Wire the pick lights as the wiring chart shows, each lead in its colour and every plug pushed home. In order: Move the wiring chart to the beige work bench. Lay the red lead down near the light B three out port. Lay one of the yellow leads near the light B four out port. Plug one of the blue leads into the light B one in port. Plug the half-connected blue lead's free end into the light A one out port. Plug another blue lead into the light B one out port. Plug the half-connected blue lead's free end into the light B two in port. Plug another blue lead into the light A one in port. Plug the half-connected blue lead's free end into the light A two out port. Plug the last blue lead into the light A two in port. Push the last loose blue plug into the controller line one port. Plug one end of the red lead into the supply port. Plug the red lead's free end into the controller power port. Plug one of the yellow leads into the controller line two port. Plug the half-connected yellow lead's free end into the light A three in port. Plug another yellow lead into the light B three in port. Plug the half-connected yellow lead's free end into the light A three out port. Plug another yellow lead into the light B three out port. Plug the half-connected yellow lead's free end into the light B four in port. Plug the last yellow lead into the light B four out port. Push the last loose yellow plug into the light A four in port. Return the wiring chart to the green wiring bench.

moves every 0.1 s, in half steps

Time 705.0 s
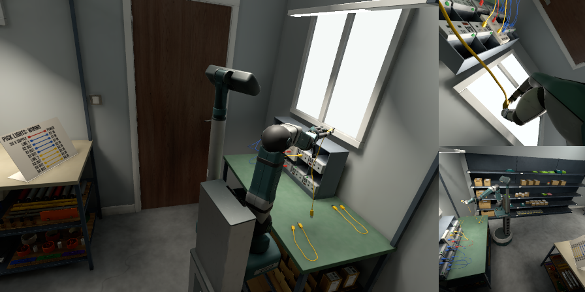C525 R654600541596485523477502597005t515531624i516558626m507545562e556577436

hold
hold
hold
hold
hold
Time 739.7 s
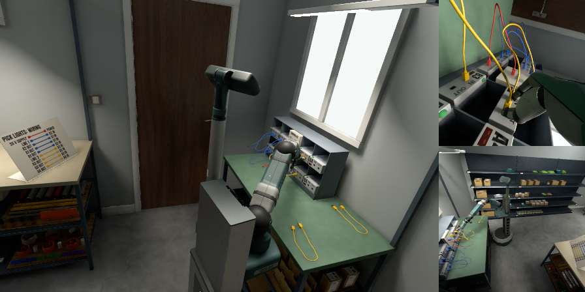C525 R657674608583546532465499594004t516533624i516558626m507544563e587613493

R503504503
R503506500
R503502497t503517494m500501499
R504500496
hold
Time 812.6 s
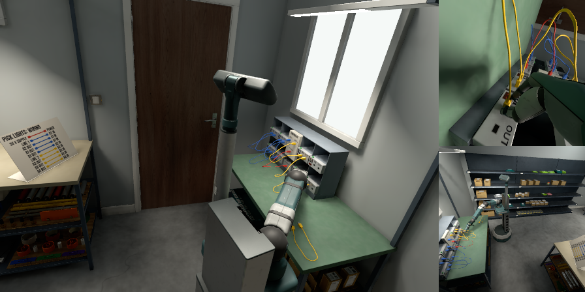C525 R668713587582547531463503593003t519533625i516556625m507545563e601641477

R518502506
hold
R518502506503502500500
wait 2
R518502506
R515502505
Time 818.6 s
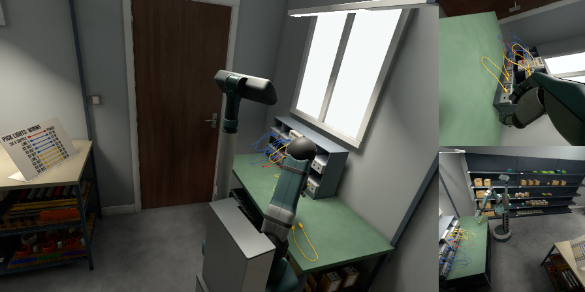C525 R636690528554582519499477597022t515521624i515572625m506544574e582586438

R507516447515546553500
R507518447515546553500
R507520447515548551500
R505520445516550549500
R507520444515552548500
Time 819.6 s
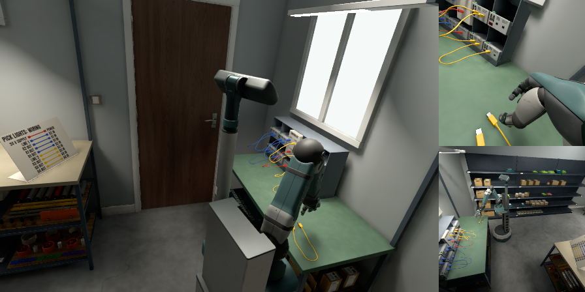C525 R636703501490595531589495546022t515521624i515572625m506544574e585584430

R515554487503518513500
R516554494501510504500
R513548499
R507532499
R504516499500500500500
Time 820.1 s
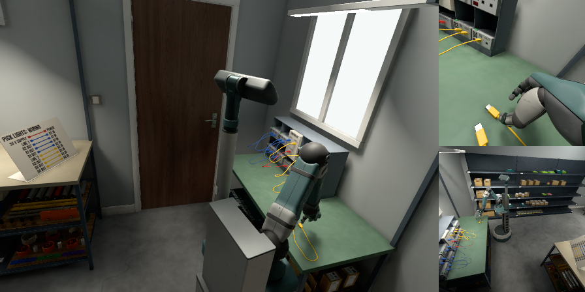C525 R639715500487593534593499538022t515521624i515572625m506544574e593590438

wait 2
R502500499500500500500
hold
R500502500
R495512507500498500500
R492524512500496500500
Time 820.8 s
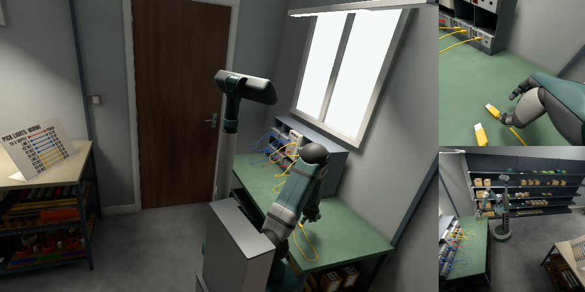C525 R639718500487593534593499538022t515521624i515572625m506544574e594591439

R489534518500496500500
R489538520500494500500
R490534516
R494526511500498500500
R494520508500498500500
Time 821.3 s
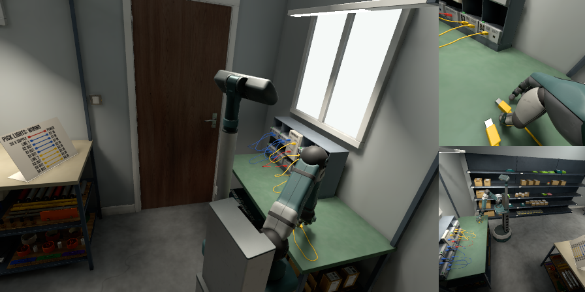C525 R637727504486593533591500541022t515521624i515572625m506544574e598597446

R495514507
R497508503
Rt500505500i500495500
hold
hold
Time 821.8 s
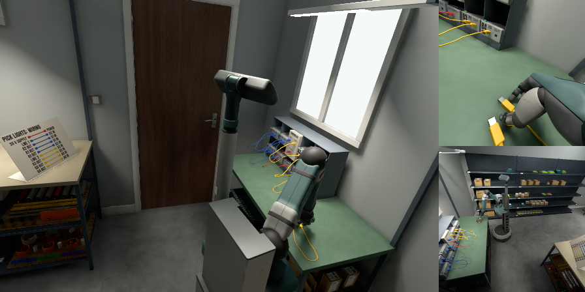C525 R636728505485593532591500542018t514523624i515569625m506544574e598598448

Rt501504500i500495500
Rt501504500
Rt501505500i500495500
Ri500495500
Rt500506500i500495500
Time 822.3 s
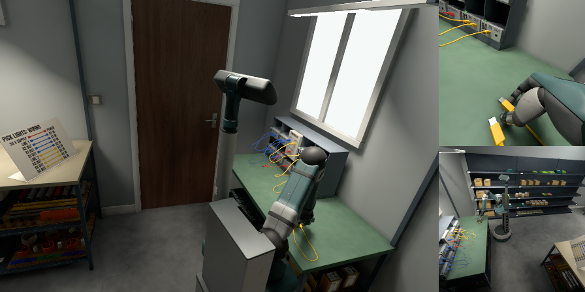C525 R636728505485593532591500542013t515525625i515562626m506544574e598598448

Rt501506500i501495500
Rt501507500i501495500
Rt501508499i501495500
Rt500508499i500495500
Ri500496499
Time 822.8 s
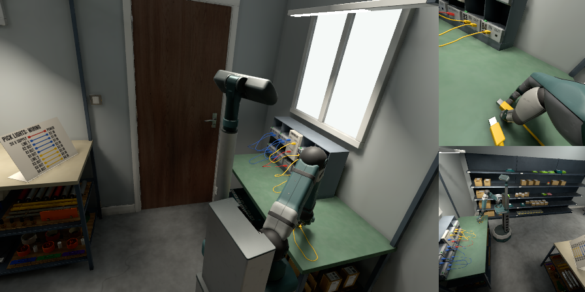C525 R636728505485593532591500542009t515527625i516557626m506544574e598598448

Rt501514497i502490496m500500498
Rt501521494i503484493m500500497
Rt502523493i503483493m500500497
Rm500500497
R503504500m500500497
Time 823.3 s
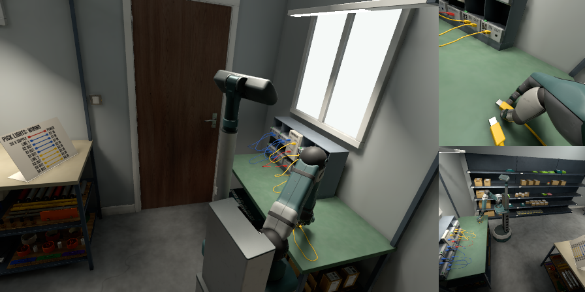C525 R636728505485593532591500542006t515528625i517554625m506544571e598598448

R504494499t501522493i503483493m500500497
R506476498m500500497
R508448491502502499500t503518495i502484494m500500497
R511422485502504499500t504511498i499489496m500500497
R515404481503506500500t505509498i498490496m500500497
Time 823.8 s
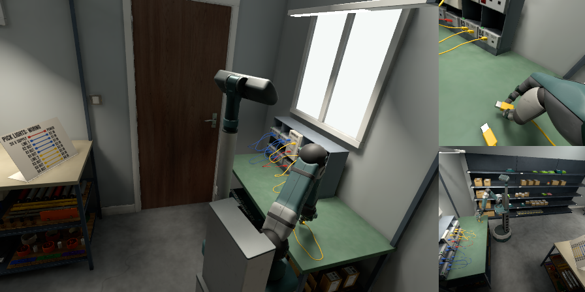C525 R637720504486593533591499541004t512531624i519556626m506544566e593591441

R517392477506510500500t506510498m500500497
R516384476510514499500t505513496i501488495m500501498
R515382474517518498500t504515496i503486495
R513382473526522499500t503517495i503484494
R509382474533524498500t502518494i503483493
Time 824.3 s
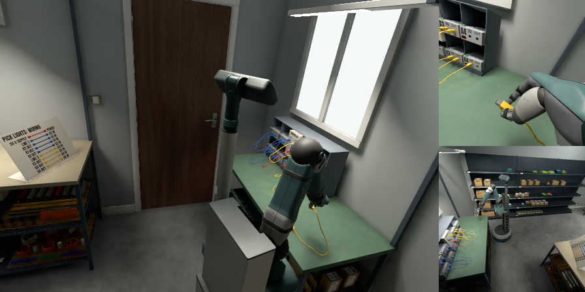C525 R642686497493588548596494526005t515530625i517556626m507545563e576579419

R509380477537526497500t503520494i503481492
R510380478537524500500
R508382482534520502500i499480491
R508382485528518505500t507518494i492481490
R508380491516514510500t510513496i493483492
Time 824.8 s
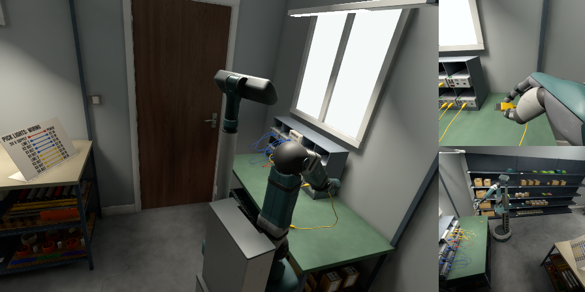C525 R644652493505568573599490502003t510532624i520555626m507545563e557577400

R507378496506510513500t510510498i498489496m500500499
R506374500500506516500t507510497i501493497
R503374500494506518500t503513496i501491496
R500378497493506519500t501515496i502488495
R499386496493506517500t501515496i503485495
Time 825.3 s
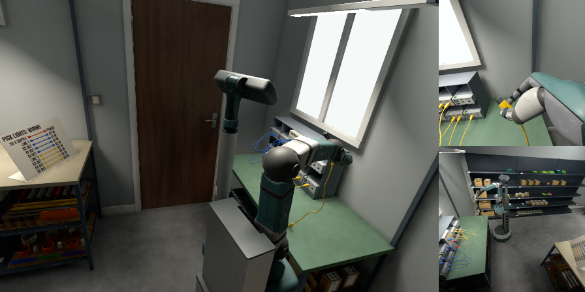C525 R645618492501568573600505494005t518530625i516556625m507545562e550578394

R497404497493504514500t501517495i503483493
R497426500496504511500t501518494i503481492
R498452501498502507500t501519494i503480492
R498476501498500504500t501517495i503483494
R498490501t501515496i503485495
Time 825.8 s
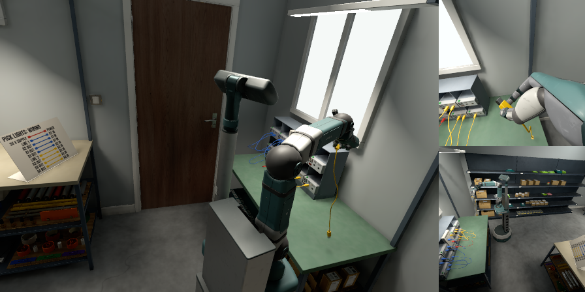C525 R644600491496571571599514491005t517531625i516556626m507545562e553577396

Rt500509498i501490497
Ri501490496
hold
hold
hold
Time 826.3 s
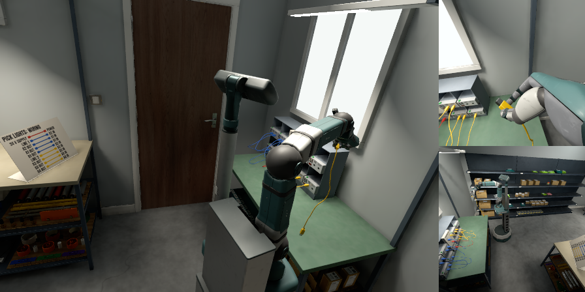C525 R644600492496571571599514491006t516529625i516556626m507545562e553577396

hold
hold
hold
hold
hold
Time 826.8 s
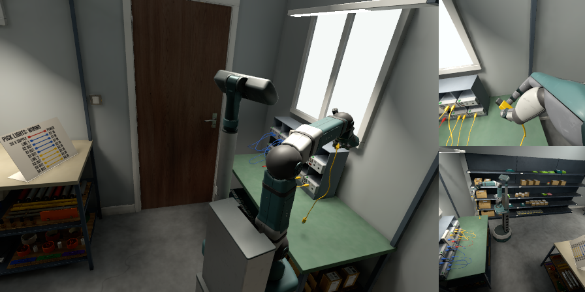C525 R644600492496571571599514491006t516529625i516556626m507545562e553577396

hold
hold
hold
hold
hold
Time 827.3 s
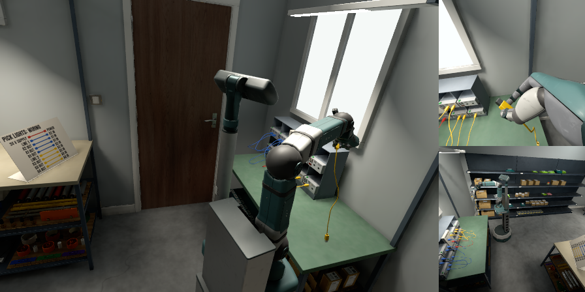C525 R644600492496571571599514491006t516529625i516556626m507545562e553577396

hold
Rt500510498
hold
hold
hold
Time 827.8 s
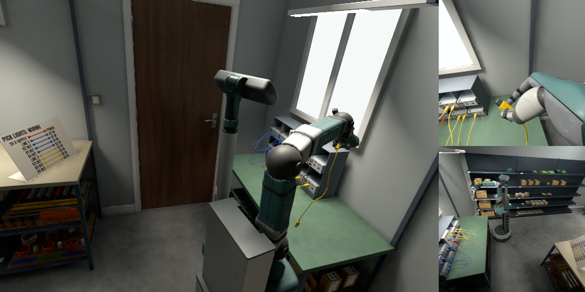C525 R644600492496571571599514491006t515529625i516555625m507545562e553577396

hold
hold
hold
hold
hold
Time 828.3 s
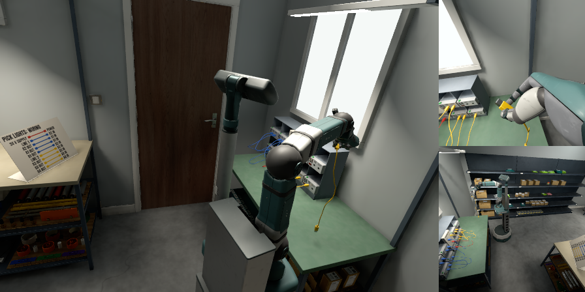C525 R644600492496571571599514491006t515529625i516555625m507545562e553577396

hold
hold
hold
hold
hold
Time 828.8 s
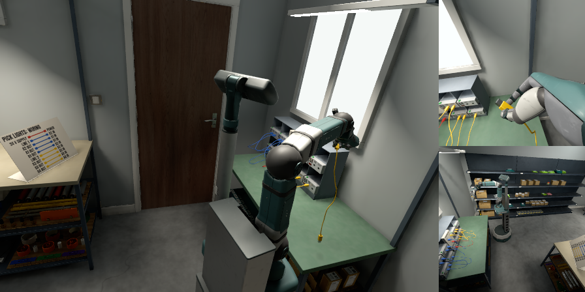C525 R644600492496571571599514491006t515529625i516555625m507545562e553577396

hold
hold
hold
R516498531505504506500
R532498565509508513500
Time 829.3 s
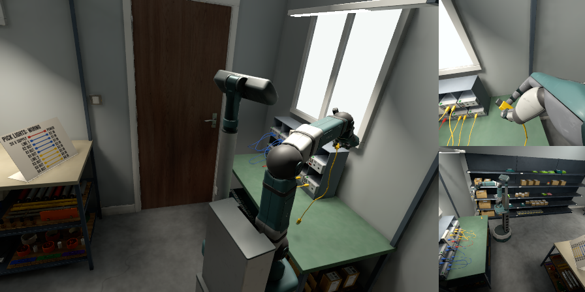C525 R644600492496570571598515491006t515529625i516555625m507545562e555577397

R543500589510510518500t501512497i502490497m500500501
R546498598513512521500t501514496i502488496
R545498604514514519500t502515496i503486495
R548502610516514521500t503516495i503484493
R542508606513514521500t503518494i503482492
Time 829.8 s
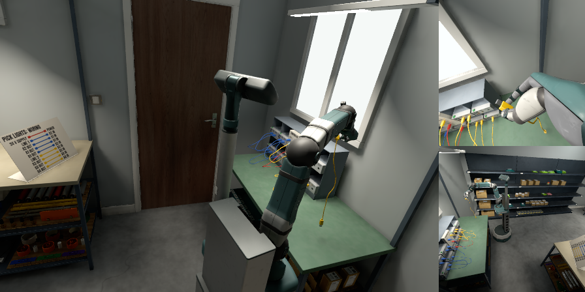C525 R658599521492560580592536482005t514530625i518555626m507545563e575579419

R536516593511514519500t503520493i502481491
R523528570510512515500i501481492
R514540546508508509500t505519494
R500552521505504506500t506519494
R489564502500502506500t508515496i495484493
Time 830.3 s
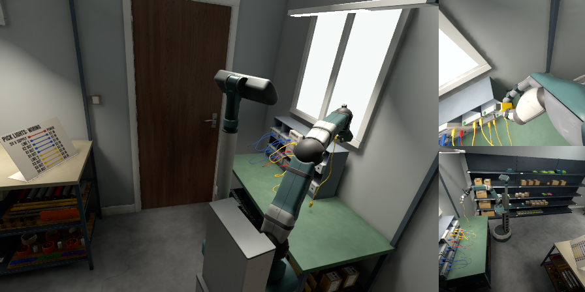C525 R664609538492554584584549477002t512532624i525553626m507545563e585585432

R478572487497502508500t508510498i493489495m500500499
R470576478494502511500t508508498i495491496
R464576471489504515500t507511497
R460576466485504519500t504514496i502489496
R456578464481504521500t502516496i502487495
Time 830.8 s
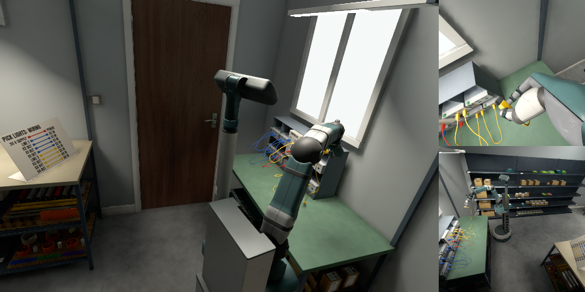C525 R655629532488559580577556470006t518530625i517555626m507545562e581582428

R454578463480504523500t500517495i502485494
R454578463480506523500t501518494i503483493
R453578464479506521500t501520493i504481492
R454578466479504521500
R456578464477504520500t501519494
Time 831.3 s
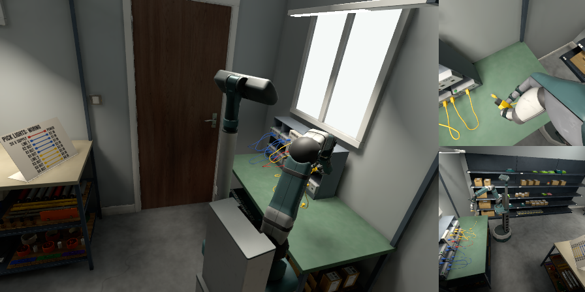C525 R642651522479569569563563455005t517531625i519556626m507545562e579581427

R456578464477506520500
R457580466477506520500
R460582469477506520500
R464584473476506518500
R465586475475506519500t504516495i500483493
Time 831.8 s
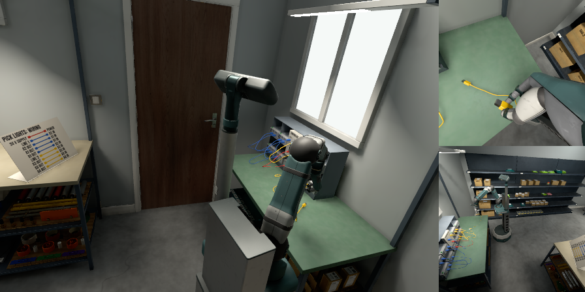C525 R631672513471577557550563440004t515531624i519556626m507545562e581583431

R466586474473508518500t504511498i499489496
R476584476476508515500t504509498i499490496
R491578481479508513500t503509498
R519572489484512512500
R546566495488514508500t500510497i501491497
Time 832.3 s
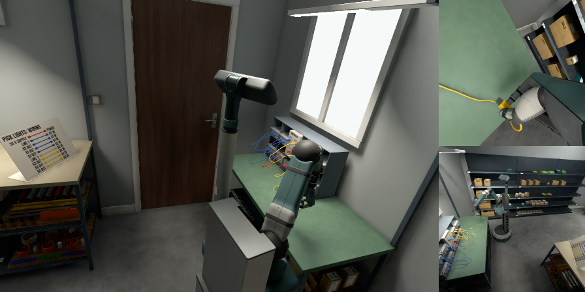C525 R626696506462583541534554423006t518530625i516556626m507545562e589591443

R566562503494514505500t500511497i502490497m500500501
R573558508497514503500t500513497i502488496
R567556510500512500500t500514496i502485494
R557556514502508499500t500516495i502484493
R546556513502506499500t500518494i503482492
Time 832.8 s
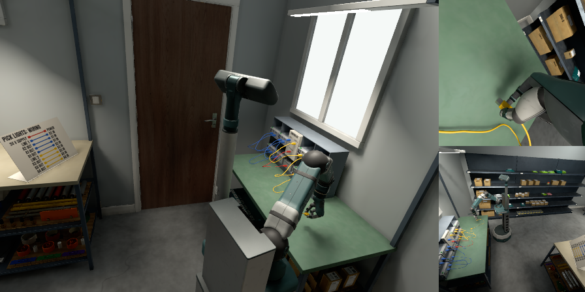C525 R644713508465584542524552418005t517530625i516555625m507545563e604605452

R537556513t501520494i504481492
R532544512502504499500
R529532512502504499500t501520494
R526524512502504499500
R525520510
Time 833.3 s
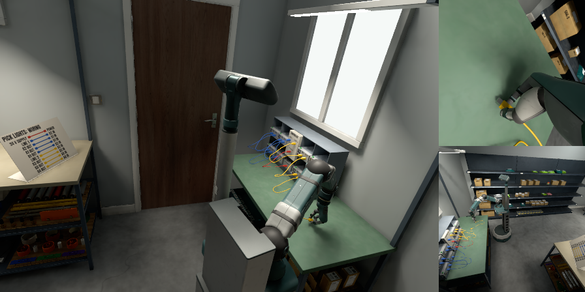C525 R653724511466584543521552417005t517530625i516556625m507545563e611616457

R522514507t500516495i503483493
R518510506500502500500t499511497i502489496m500500499
R508506503t499509498i502490497
Rt499507498i501492497
R500500500t501503499i500497499m500500501
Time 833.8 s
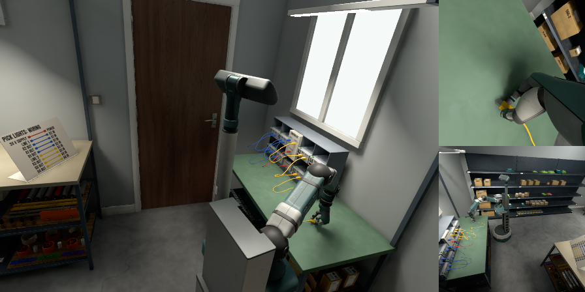C525 R657727513467584544520552417006t515530625i516556626m507545562e613620458

Rt502500500i500501500m500500501
Rt502498500i500503500
Rt501496500i499505500
Rt500488499i499517499m500498503
Rt499491499i499519499m500499503
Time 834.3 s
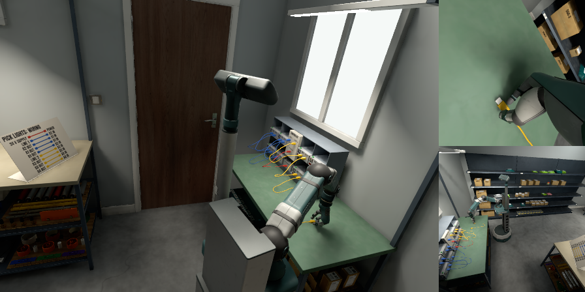C525 R657726513467584544520552417013t517524625i516560625m507545564e613620458

Rt498497500i499519499m500499507
Rt499502500i499517500m500500506
Ri499515501m500500506
R500502497i499515502m500500504
R503488495500502500500
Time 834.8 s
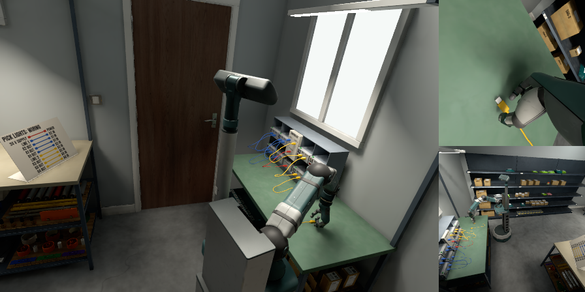C525 R657726513467584544520552417021t516521624i516570623m507543572e613620458

R505474490i499514502
R508460488500502500500i499509502
R508452488500504500500i500494501
R508452488i500489500
R506462489i501489500
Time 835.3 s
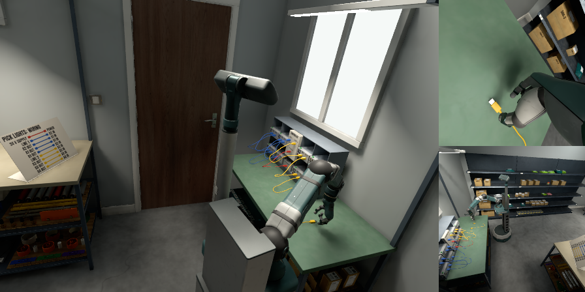C525 R659715510469584545518552417024t516521624i515578626m507543574e611614454

R503478495
hold
hold
hold
R500474500
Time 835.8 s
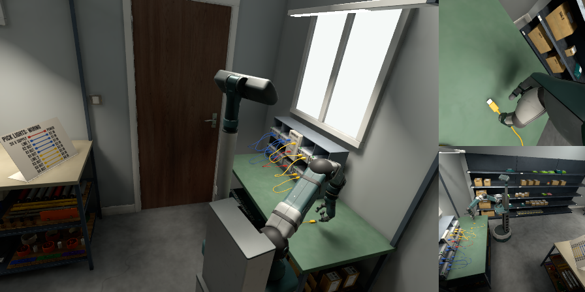C525 R659713509468583545518552417021t516521624i515572626m507543574e611612453

R500448500
R497440503504492499500
R495448507509480498500
R495464512512466495500
R493478517518450493500
